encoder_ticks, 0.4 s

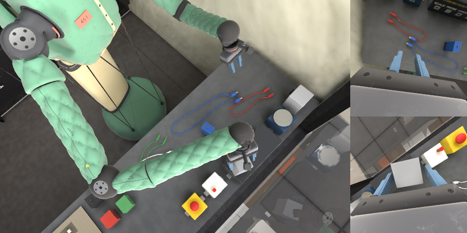R joints 61 35 -63 90 46 -98 86, 907 -232 261, 26 -23 -94, -66 -75 0, 84. L joints 23 21 -22 118 28 -109 14, 721 164 241, 32 -11 -94, -34 -94 0, 33. Torso joints 900. Base. Camera 825 -440 1336, -22 24 -95, 89 44 -9
2746,2449,1330,3076,2571,936,3032,84,2314,2282,1799,3394,2368,806,2209,33,900,0,0,2048

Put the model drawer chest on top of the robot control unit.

2731,2465,1327,3186,2579,909,3038,84,2314,2281,1799,3394,2369,805,2209,33,899,0,0,2048
